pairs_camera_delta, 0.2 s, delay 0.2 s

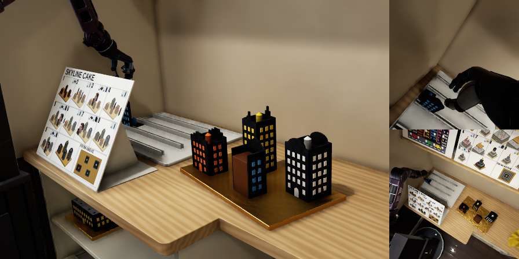R -255 -180 1564, 2 93 38, 77 -25 59, 22, tips 13 22 105, 20 57 106, 5 57 105, -8 34 56, -18 33 50. Base. Camera 486, -8 -95 -31

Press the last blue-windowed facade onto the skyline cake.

position x=-2 y=+58 z=+26 rotation rx=-0.5 ry=-0.1 rz=+0.1 grip=-1 thumb thumb_x=+0 thumb_y=+0 thumb_z=+0 middle middle_x=+0 middle_y=+0 middle_z=+0 ring ring_x=+0 ring_y=+0 ring_z=+0 little little_x=+0 little_y=+0 little_z=-1 | base forward=+0 left=+0 turn_left=+0.0
